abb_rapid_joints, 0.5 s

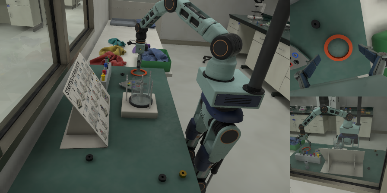R joints 50 62 -8 68 9 51 -55, 397 -506 48, 0 0 -100, -8 -100 0, 138. Torso joints 458. Base. Camera 451 933 642, -7 -86 -50, -100 4 8
MoveAbsJ [49.6,61.9,-7.9,67.8,8.9,50.9,-54.6], vmax, fine, tool0;
g_MoveTo 138.0;
Set_torso [458.3];
Set_base [0.0,0.0,0.0];

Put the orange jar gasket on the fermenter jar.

MoveAbsJ [49.9,65.6,-7.5,66.3,9.0,48.7,-54.6], vmax, fine, tool0;
